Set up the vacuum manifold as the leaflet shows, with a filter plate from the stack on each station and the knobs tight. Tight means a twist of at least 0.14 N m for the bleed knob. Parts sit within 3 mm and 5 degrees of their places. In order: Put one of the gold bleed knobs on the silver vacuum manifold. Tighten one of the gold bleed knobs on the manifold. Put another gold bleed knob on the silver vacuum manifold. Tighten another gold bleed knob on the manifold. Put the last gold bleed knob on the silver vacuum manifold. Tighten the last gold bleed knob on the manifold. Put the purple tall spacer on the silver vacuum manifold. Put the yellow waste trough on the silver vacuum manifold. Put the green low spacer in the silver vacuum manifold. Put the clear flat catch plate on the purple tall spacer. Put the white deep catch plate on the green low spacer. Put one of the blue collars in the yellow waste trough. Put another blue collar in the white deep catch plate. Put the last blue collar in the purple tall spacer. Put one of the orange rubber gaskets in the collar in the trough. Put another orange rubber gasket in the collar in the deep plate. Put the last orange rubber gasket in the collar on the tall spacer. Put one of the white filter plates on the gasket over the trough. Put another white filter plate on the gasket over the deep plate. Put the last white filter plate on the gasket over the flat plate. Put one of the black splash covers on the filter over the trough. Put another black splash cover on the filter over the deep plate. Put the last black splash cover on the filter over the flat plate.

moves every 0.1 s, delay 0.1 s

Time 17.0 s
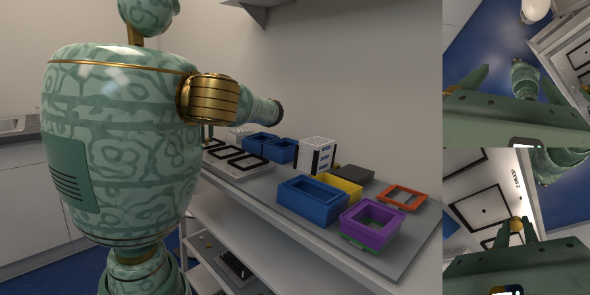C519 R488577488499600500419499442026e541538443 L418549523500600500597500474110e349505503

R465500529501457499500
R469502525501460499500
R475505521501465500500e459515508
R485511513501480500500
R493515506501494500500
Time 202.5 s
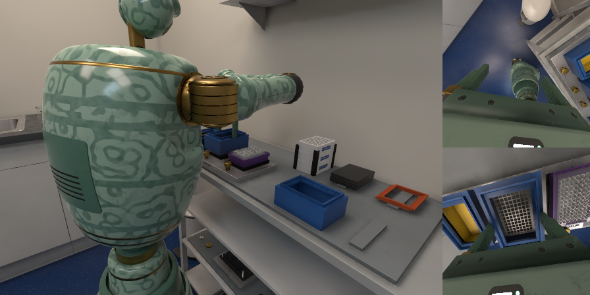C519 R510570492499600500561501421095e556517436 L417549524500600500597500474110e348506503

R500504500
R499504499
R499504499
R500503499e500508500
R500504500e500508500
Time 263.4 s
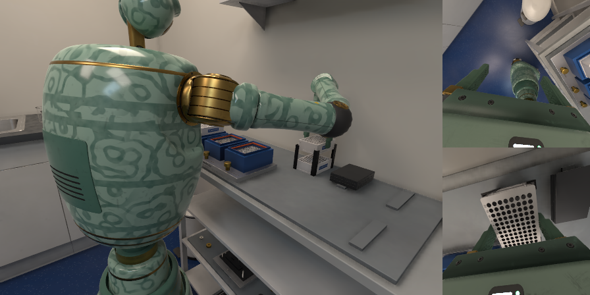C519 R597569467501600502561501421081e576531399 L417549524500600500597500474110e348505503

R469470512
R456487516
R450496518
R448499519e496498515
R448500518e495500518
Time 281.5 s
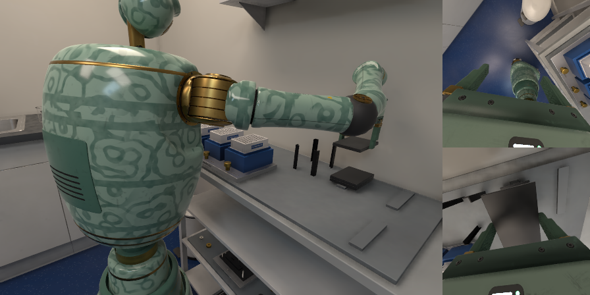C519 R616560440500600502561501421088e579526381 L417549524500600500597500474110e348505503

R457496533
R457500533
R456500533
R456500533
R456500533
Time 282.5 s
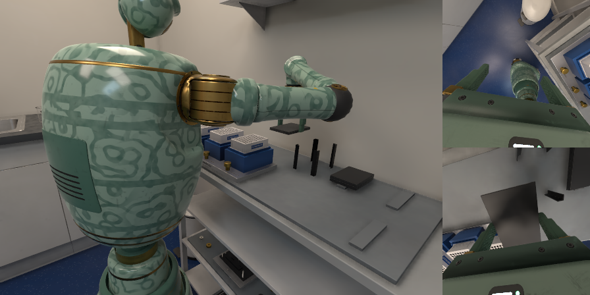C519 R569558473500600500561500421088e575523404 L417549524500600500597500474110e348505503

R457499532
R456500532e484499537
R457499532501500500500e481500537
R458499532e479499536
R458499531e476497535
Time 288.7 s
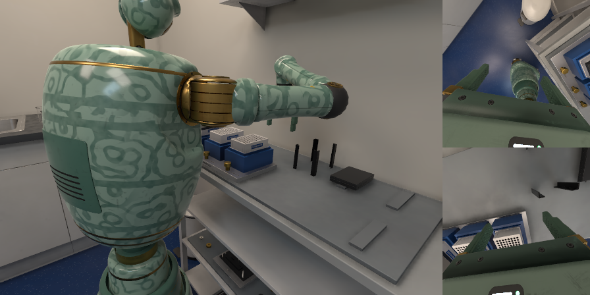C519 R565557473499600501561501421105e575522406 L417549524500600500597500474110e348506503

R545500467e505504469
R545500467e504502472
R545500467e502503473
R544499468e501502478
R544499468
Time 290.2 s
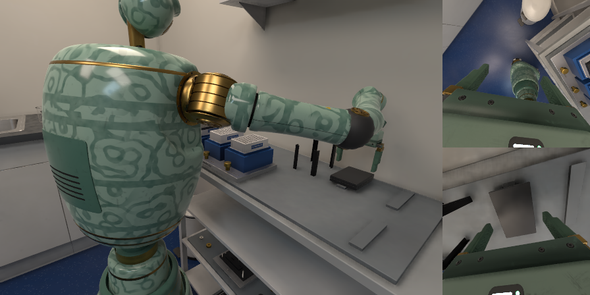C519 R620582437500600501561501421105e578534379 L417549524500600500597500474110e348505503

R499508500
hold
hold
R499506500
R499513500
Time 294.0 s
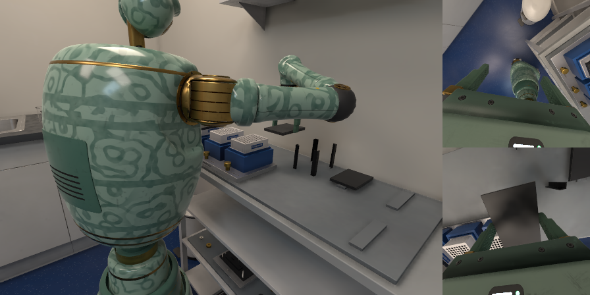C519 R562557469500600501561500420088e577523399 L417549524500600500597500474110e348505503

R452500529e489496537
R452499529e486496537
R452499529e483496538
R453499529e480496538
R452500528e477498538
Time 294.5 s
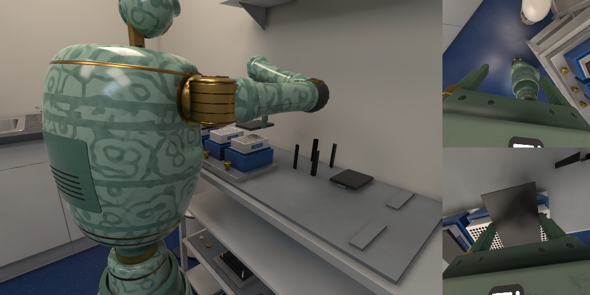C519 R536558484500600500561500420088e569520420 L417549524500600500597500474110e348505503

R455500527
R458503525
R472509517
R486514508
R495511503
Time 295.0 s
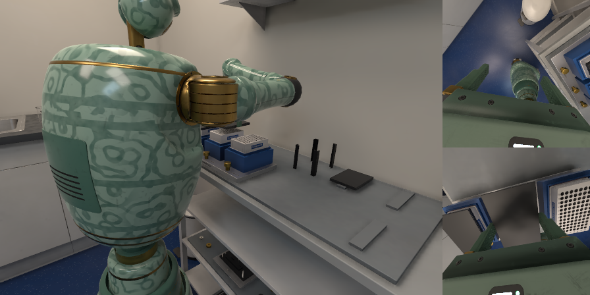C519 R515560495500600500561500421088e555519437 L417549524500600500597500474110e348505503

hold
R500500499
hold
R500500499
R496501496
R492503493
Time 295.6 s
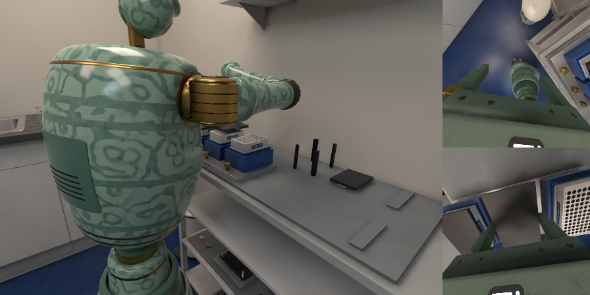C519 R514562496500600501561501421088e555522437 L417549524500600500597500474110e348505503

R491503493
R492503494500500501500e500506500
R495501496
hold
hold
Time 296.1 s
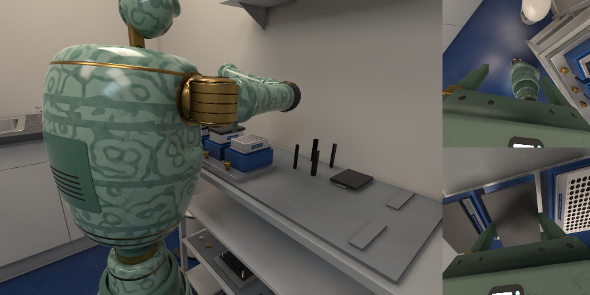C519 R511564493499600501561501420088e555523437 L417549524500600500597500474110e348506503

hold
R500501500
R500503500
R500504499
R499505499
R500505499
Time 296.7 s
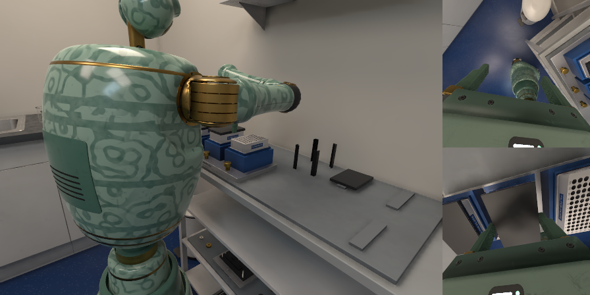C519 R511565493499600501561501420088e555524437 L417549524500600500597500474110e348506503

R500504500
R500503500
hold
hold
R500499500
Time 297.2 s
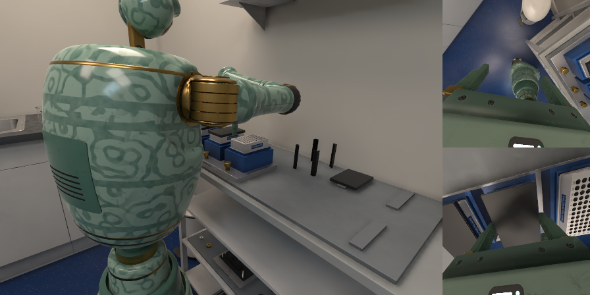C519 R511567493499600501561501420088e555525437 L417549524500600500597500474110e348506503

hold
hold
hold
R500500499500500500514
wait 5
R501490499
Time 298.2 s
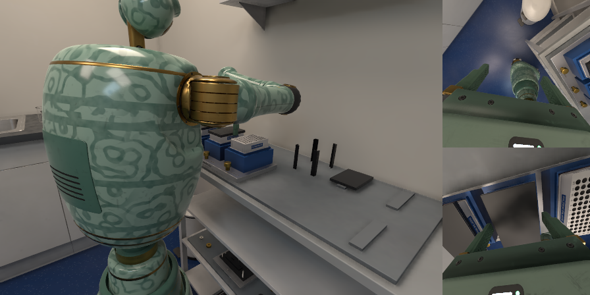C519 R511567493499600501561501420102e555526437 L417549524500600500597500474110e348506503

R504480497
R515477490
R529480483
R540488478e523496470
R545495474e524504465
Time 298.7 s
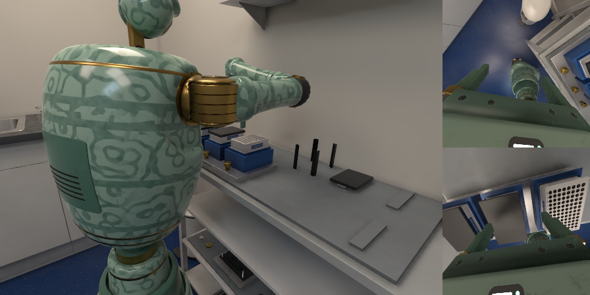C519 R520558488499600501561502421102e560519432 L417549524500600500597500474110e348506503

R546500473e522505463
R547500473499500499503e520504462
R546500473e517504462
R546500473e514505463
R547500473
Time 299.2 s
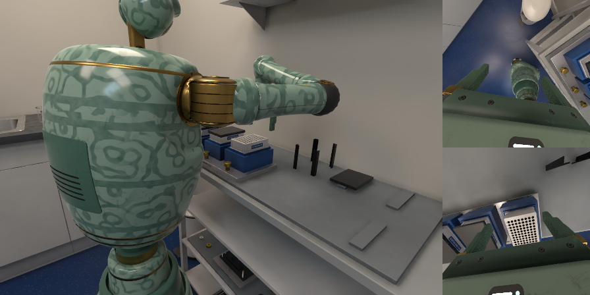C519 R546557475499600501561501421105e572521412 L417549524500600500597500474110e348506503

R547500473
R547500473
R546500473
R546500473e503505472
R545500473e502505476
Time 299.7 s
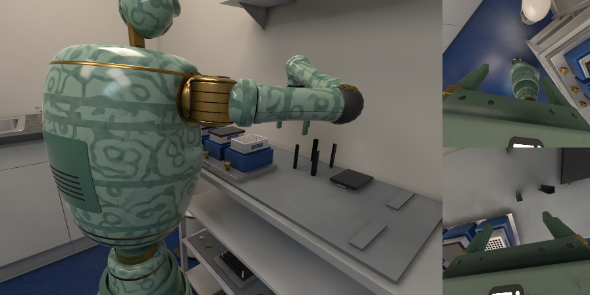C519 R572557461499600501561501421105e578523393 L417549524500600500597500474110e348506503

R546500473e501504478
R545499474
R546499473
R545500473
R546500473
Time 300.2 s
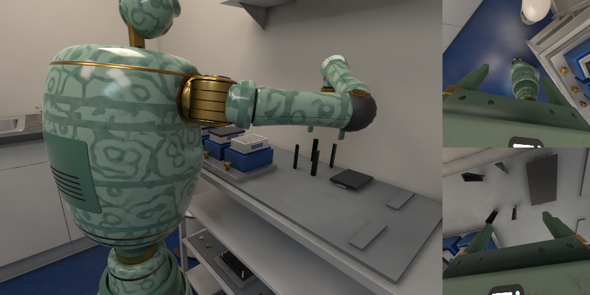C519 R598557448499600501561501421105e579524382 L417549524500600500597500474110e348506503

R545502474
R539514477
R530528482
R517541490
R505549497
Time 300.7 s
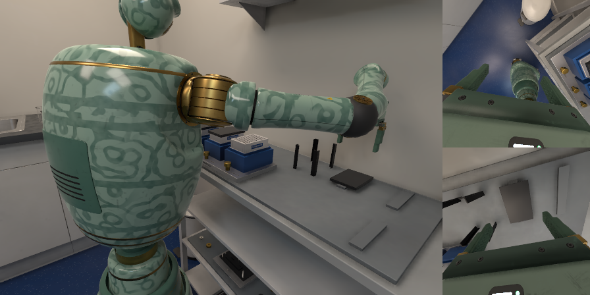C519 R619566437499600502561502420105e579527380 L417549524500600500597500474110e348506503

R499546500
R498539501e496519498
R499528501
R499516500
R499507500
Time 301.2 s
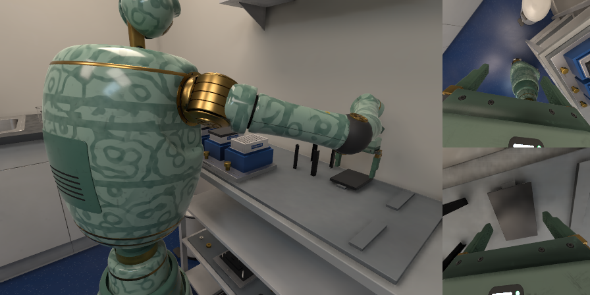C519 R620586437500600501561501420105e577537379 L417549524500600500597500474110e348506503

hold
hold
R499507500
R499513499
R500513499
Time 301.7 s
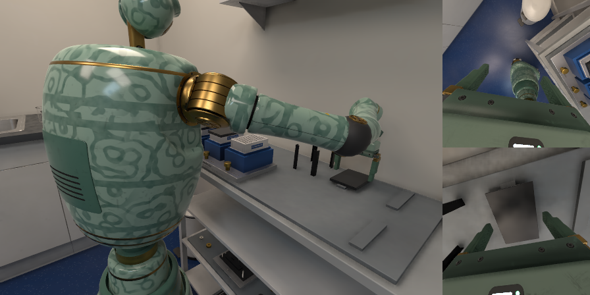C519 R620590437500600502561501420105e577538378 L417549524500600500597500474110e348506503

R500510500500499500500
R499506500
hold
R500499499
hold
R500499500500500500470
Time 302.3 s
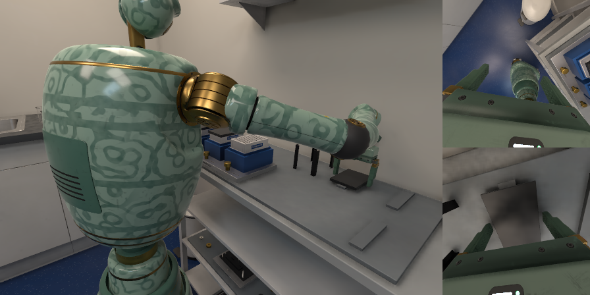C519 R620593437500600502561501421105e576540378 L417549524500600500597500474110e348506503

hold
hold
hold
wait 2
R500490500
R500479500
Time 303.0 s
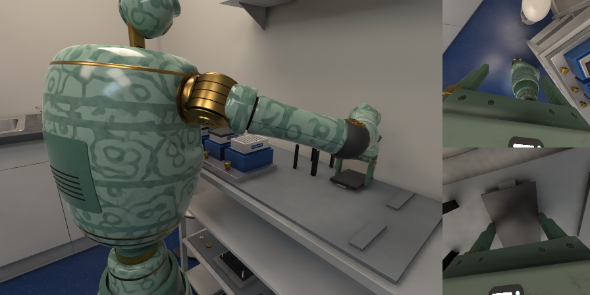C519 R620593437500600502561501421088e576540378 L417549524500600500597500474110e348506503

R500467500
R499456500
R500449500
R498447501
R489452505
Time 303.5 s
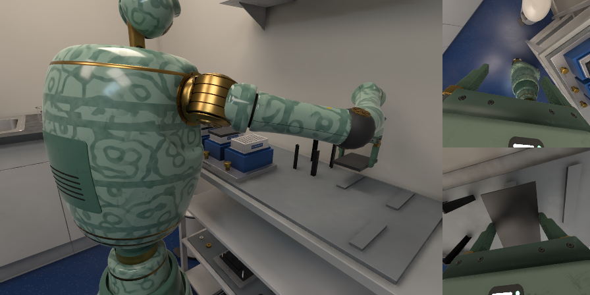C519 R620574437501600502561501421088e578533379 L417549524500600500597500474110e348506503

R478460510
R465477515
R455492519
R450499521
R449500522
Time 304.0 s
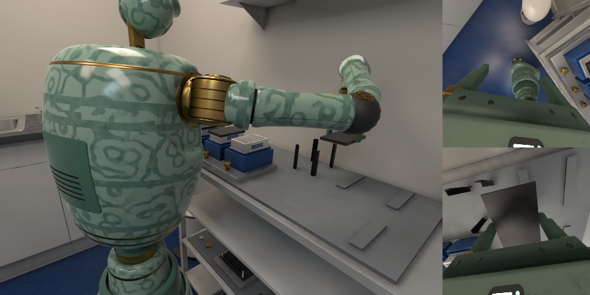C519 R605557443501600501561500421088e579525378 L417549524500600500597500474110e348506503

R449500522
R449501521
R449500521
R450500521e500501521
R448500522
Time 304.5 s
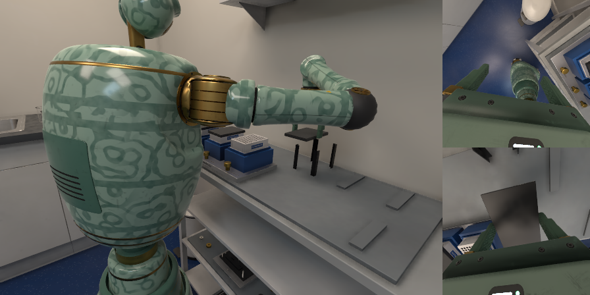C519 R577558453501600501561500421088e579523383 L417549524500600500597500474110e348506503

R449501522
R449500522
R450500520501500501500
R452501519e493499533
R457503518e492502532
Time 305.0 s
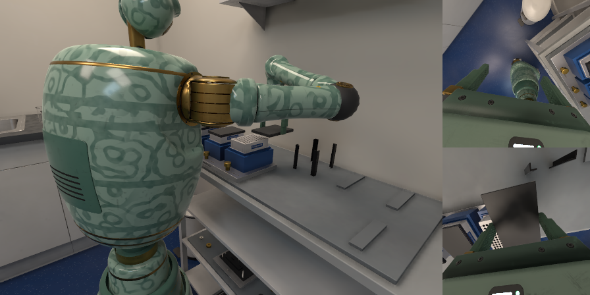C519 R549558463500600500561500421088e577521399 L417549524500600500597500474110e348506503

R470510512
R485515506
R495510501
R499503499
hold
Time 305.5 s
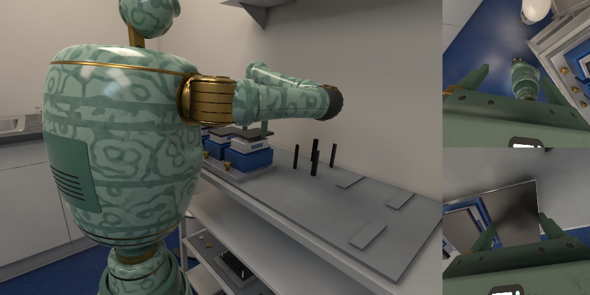C519 R536563468500600501561501421088e574524409 L417549524500600500597500474110e348506503

hold
R496501497
R491503494
R490504493
R492503494
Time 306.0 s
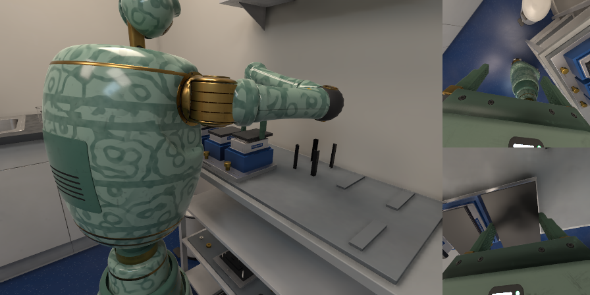C519 R534564467500600501561501421088e574524408 L417549524500600500597500474110e348506503

R495501496
R498500498
hold
hold
R500501499
R500502499
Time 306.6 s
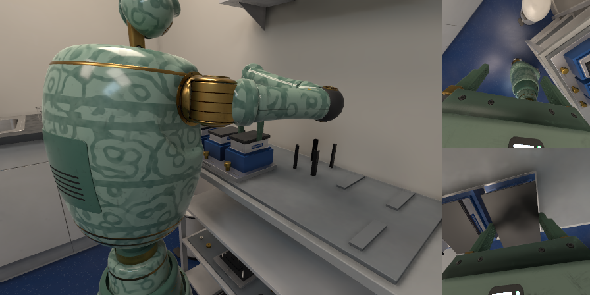C519 R532565465500600501561501421088e574524408 L417549524500600500597500474110e348506503

R499504499
R499504500
R500504500
R500504500
R500503499
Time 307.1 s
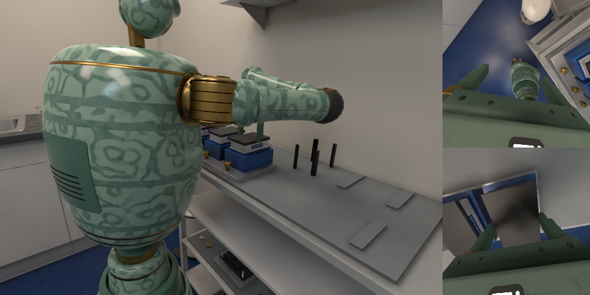C519 R531567465500600501561501421088e574526408 L417549524500600500597500474110e348506503

hold
R500501500
hold
hold
R500500500
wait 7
R500500500500500500514
hold
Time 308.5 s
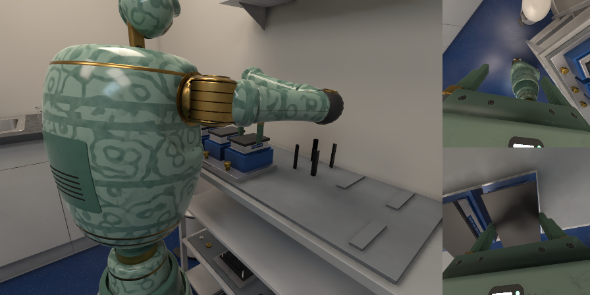C519 R532567465500600500561501421088e574526408 L417549524500600500597500474110e348506503

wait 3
R500499499
hold
hold
R499498500
R500492500
R500483499
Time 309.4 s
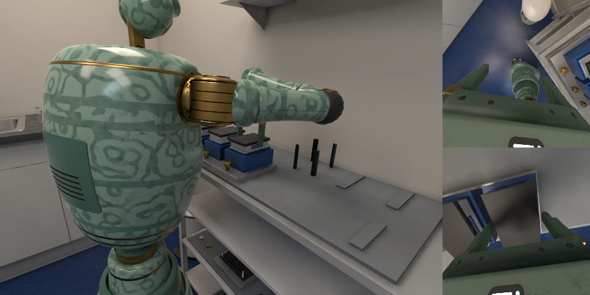C519 R531567465500600500561501421102e574526408 L417549524500600500597500474110e348506503

R502470498
R505462495
R516466484
R527476473e508489466
R534486467e508498458
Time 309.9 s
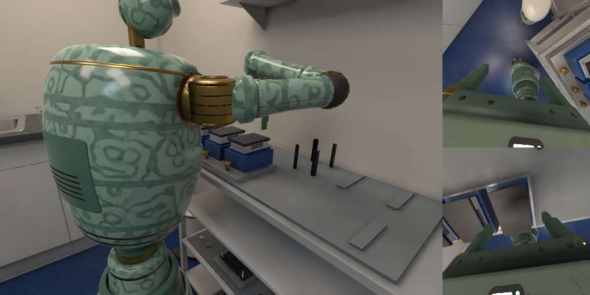C519 R535552462500600501561501421102e575515404 L417549524500600500597500474110e348505503

R536492465e506501454
R532494468e503501458
R526495473e501501465
R519497481
R511498489
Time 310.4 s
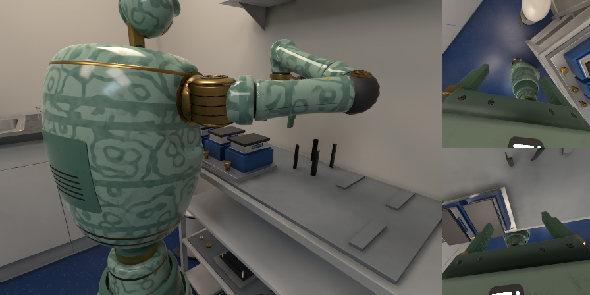C519 R553547446499600501561501421102e579514382 L417549524500600500597500474110e348505503

R505499495
R501500498
hold
hold
hold
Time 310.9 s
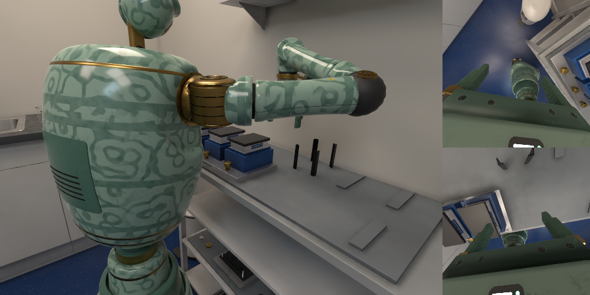C519 R556547443500600501561501421102e579514378 L417549524500600500597500474110e348506503

hold
hold
hold
hold
hold
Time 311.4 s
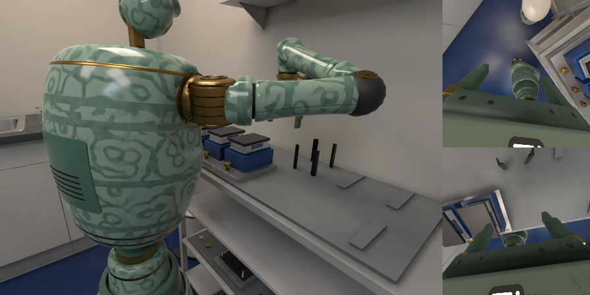C519 R556547443500600501561501421102e579514378 L417549524500600500597500474110e348506503

done
